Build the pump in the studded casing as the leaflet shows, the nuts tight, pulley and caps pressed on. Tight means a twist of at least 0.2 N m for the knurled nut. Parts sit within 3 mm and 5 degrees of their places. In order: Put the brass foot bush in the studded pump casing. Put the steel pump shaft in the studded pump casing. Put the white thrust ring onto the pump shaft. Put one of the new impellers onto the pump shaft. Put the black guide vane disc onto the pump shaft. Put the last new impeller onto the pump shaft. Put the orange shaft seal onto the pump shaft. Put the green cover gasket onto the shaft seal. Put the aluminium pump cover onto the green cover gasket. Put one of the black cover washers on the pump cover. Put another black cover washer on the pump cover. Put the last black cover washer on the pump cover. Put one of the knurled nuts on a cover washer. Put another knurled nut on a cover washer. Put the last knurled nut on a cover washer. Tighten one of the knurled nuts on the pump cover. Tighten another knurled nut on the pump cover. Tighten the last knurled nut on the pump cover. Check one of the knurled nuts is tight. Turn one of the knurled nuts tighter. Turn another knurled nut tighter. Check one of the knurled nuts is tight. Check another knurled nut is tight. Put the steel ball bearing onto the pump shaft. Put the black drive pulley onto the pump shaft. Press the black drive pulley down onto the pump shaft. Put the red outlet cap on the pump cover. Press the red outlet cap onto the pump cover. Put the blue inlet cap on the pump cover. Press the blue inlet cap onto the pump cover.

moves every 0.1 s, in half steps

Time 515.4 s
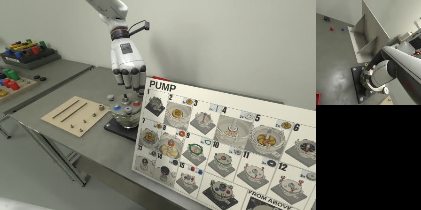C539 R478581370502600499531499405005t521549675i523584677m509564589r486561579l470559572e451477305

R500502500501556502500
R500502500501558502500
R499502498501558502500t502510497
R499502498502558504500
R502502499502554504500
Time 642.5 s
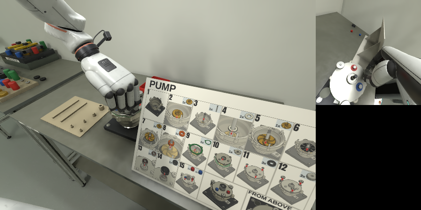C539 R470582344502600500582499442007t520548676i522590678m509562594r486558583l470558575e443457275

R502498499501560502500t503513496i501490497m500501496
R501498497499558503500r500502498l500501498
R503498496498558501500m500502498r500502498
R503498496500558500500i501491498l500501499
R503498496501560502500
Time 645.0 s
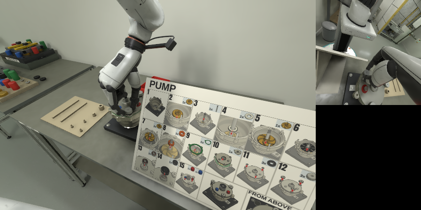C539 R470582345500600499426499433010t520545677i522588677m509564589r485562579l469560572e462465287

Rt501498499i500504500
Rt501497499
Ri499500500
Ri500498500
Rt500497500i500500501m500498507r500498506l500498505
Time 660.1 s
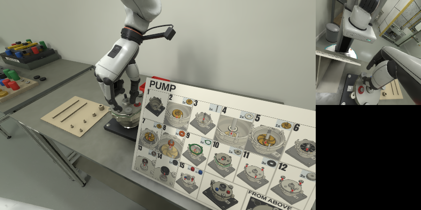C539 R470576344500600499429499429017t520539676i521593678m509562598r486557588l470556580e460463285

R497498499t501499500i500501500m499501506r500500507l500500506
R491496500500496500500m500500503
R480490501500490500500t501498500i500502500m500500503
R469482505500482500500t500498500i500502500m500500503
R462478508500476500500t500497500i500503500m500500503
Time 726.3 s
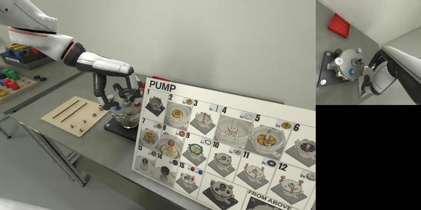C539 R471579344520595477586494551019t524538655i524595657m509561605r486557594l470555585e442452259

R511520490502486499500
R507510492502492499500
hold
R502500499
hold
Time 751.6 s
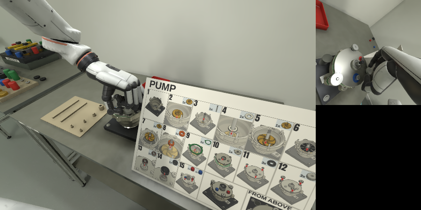C539 R472587342508595471599494509018t524539655i524595657m509562605r486557594l470556584e442458277

R502498499502468499500
R501498497500468500500
R501498497501472502500
R501500497503478501500
R501498497502486499500
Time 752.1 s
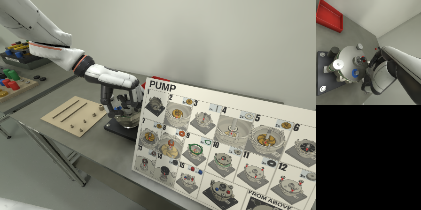C539 R473587343515596475594494534018t524539655i524595657m509562605r486557594l469556584e442455270

hold
hold
R502500499
hold
hold
hold
R502498499
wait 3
Rt501504500i501494500
hold
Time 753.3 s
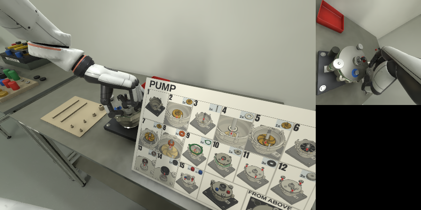C539 R473587343516596475593494535017t524540655i524594657m509562605r486557594l470556584e442455269

Ri501494500
Rt500502500i500494500
Rt499497500i500494500
Rt500498499i500499499
Rt500505498i501495497m500500499r500501498l500500499
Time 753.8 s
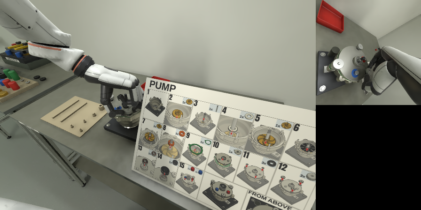C539 R473587343516596475593494535013t524541655i525587657m509562605r486557594l470556584e442455269

Rt501512496i502489494m500500496r500500496l501500496
Rt502516494i503485492m500500495r500500496
Rm500500495r500500496l501501496
Rt502515494i503484492m500500495r500500496l501501496
Ri503484493m500500496r500500496
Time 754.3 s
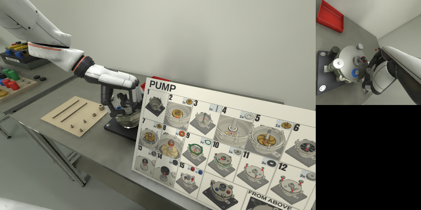C539 R473587343516595475593494535008t524545654i525585656m509562598r486557587l471557578e442455269

Rm500500496r500501496l500501497
Rm500500496r499501496l500501497
hold
Rm500500496r499501496l500501497
hold
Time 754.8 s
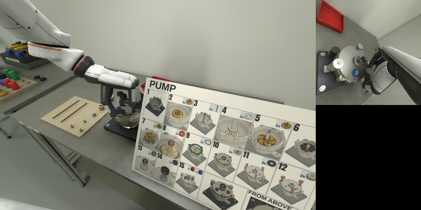C539 R473587343516596475593494535008t524545654i526585656m509562592r486558582l470558574e442455269

R500498500500502500500m500501497r500502498l500501498
R500498500500510500500
R500498500500518500500t502515494m500502498r500502499l500501499
R499500498500526500500
R499500498500528500500
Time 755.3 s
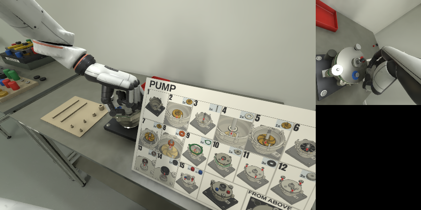C539 R472587343512596473598493521009t522544654i526585656m509564589r486560580l469560572e441456272

R501498497498522501500
R500500496498514501500
hold
Rt506516493r499501499
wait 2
R500500496500508500500
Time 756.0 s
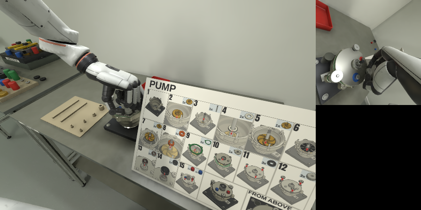C539 R472587343510595472599494513009t522544654i527585656m509564589r485561579l469560572e441457276

R500500496500516500500
R498500496500522500500
R499500494500528500500
R501500493500524500500
R500500491500518500500
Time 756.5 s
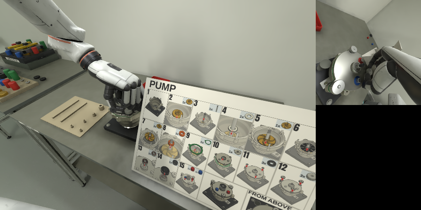C539 R472587343504595471600494494008t525545654i527585656m509564589r485561579l469560572e442459281

hold
R498500492500504500500
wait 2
Rt502507497i500492497
Rt501500500i500499500
Rt500499500i500501500
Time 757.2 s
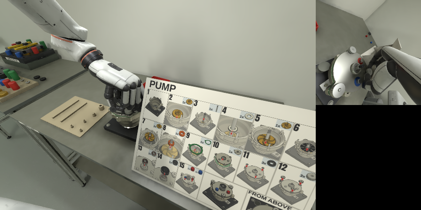C539 R472587343503595470599494490010t524544654i526586656m509564589r485561579l469560572e442460281

Rt500499500i500501500
R500500496t499498500i500501500
Rt499497500i500502500
Rt499493501i499507499m500498506r500498505l501497503
Rt500496500i498508499m500497510l500498504
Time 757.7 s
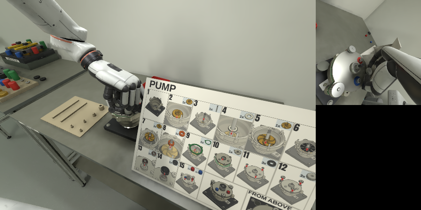C539 R472587342503595470599494490015t524540654i526590657m509563590r485560580l469559573e442460281

Rt500498500i498505499m500498512r500498510l501497508
Ri499501500m500500509r500499508l501499507
Rt500501500m500501506r500499508l502499506
Rm500501504r500499504l501499504
Rl500500502
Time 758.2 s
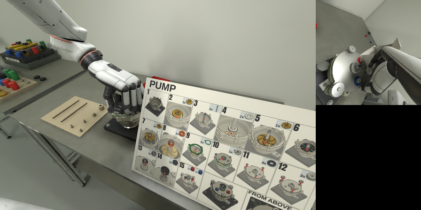C539 R472587342503595470599494490019t524539654i524595656m509562604r486557593l470556583e442460281

Rr500500501l500499502
Rm500500501l500500501
R501492497
R501480497
R496466497503498501500
R485452501504490500500
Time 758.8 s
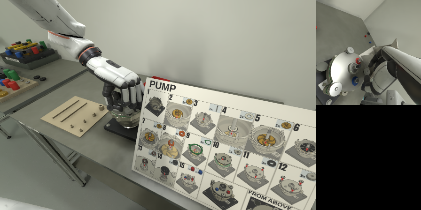C539 R471583342503596471599494490019t524539654i524595656m509562605r486557594l470556584e442458278

R471454508506482499500t500499500
R455470517509478500500
R444486527510474502500
R440492533508472503500
R446494535507472501500
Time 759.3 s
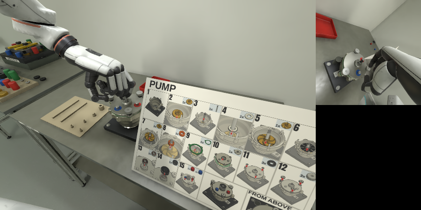C539 R459576349508598480599494512019t524538654i524595656m509562605r486557594l470556584e439455270

R456496536510472502500
R470500538511472503500
R484504540509472504500
R491510536509472504500
R498514530509476504500
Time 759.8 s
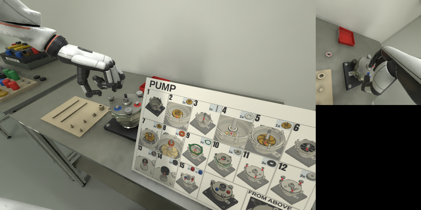C539 R451577360511599490592493538019t524538654i524595656m509562605r486557594l470556584e437455269

R502518521507482505500
R503522514504486503500
R503520505503492501500
hold
hold
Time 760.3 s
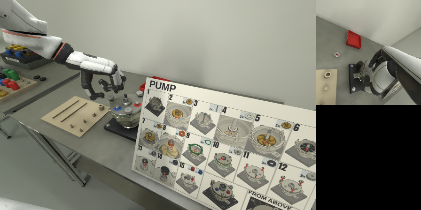C539 R451582364510599493588494547019t524538654i524595656m509562605r486557594l470556584e438455270

hold
R502502499
R502504499
R504506498
R503510496
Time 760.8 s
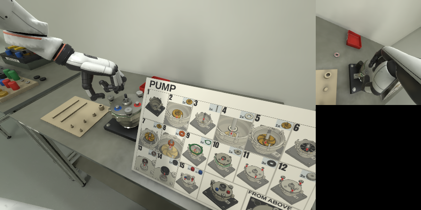C539 R451583365510599494588494547019t524538654i524595656m509562605r486557594l470556584e437456271

R502514499
R502514499
R504512498
R504510498
R504508498
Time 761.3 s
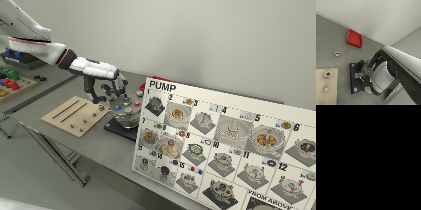C539 R452587365510599494588494547019t524538654i524595656m509562605r486557594l470556584e437457273

R502506499
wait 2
R501498497
hold
Rt500503500i500498500
Rt500505500i500496500
